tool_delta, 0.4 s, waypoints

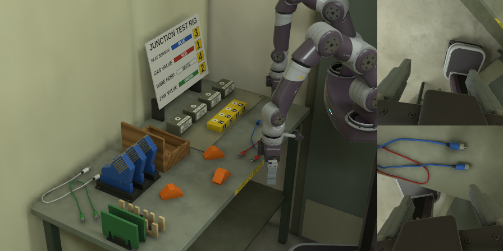R 368 1240 2229, 0 100 0, 3 0 100, 94. L 268 1173 1627, 0 100 0, 3 0 100, 94. Base. Camera 1381, 0 52 85, 100 0 0

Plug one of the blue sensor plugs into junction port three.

R500500543 L500500544500500500500 B500500500
